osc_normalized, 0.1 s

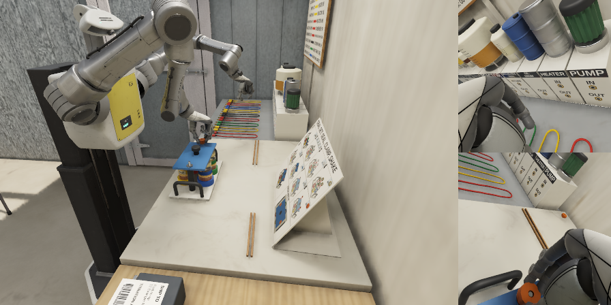R 388 93 143, 0 0 -100, 78 63 0, 19, tips 15 32 134, 25 68 136, 6 66 134, -11 46 60. L 548 484 218, -1 0 -100, -67 -74 1, 19, tips 16 -26 123, 17 -76 123, 7 -47 80, -11 -43 71. Base. Camera 650 -869 583, -13 88 -46, 99 13 -2

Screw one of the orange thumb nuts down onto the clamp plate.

[0.002, -0.003, 0.001, -0.003, 0.002, -0.321, 0.94, 0.000, 0.000, 0.000, 0.000, 0.000, 0.000, 0.000, 0.000, 0.000, 0.000, 0.000, 0.000, 0.000, 0.000, 0.000, 0.000, 0.000, 0.000, 0.62, 0.000, 0.000, 0.000, 0.000, 0.000, 0.000, 0.000, 0.000, 0.000, 0.000, 0.000, 0.000, 0.000, 0.000, 0.000]
